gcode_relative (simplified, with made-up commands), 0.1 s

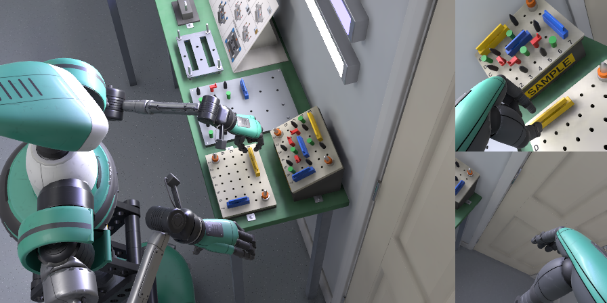R 350 -225 340, 0 0 -100, 100 0 0, 96, tips 15 -12 123, 21 106 124, 4 106 125, -13 107 122, -28 104 102. L 475 199 66, 2 -1 -100, -100 1 -2, 7, tips 15 -32 124, 16 -63 125, 6 -43 69, -10 -41 61, -22 -40 55. Base. Camera 336 -831 1652, 4 55 -84, 99 -14 -4

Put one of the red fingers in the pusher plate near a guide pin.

T2 G91 G1 X-6.4 Y15.2 Z2.3 A-0.8 B0.9 C-8.4 S7.2
T2 M100 (thumb) -0.1 1.0 0.0
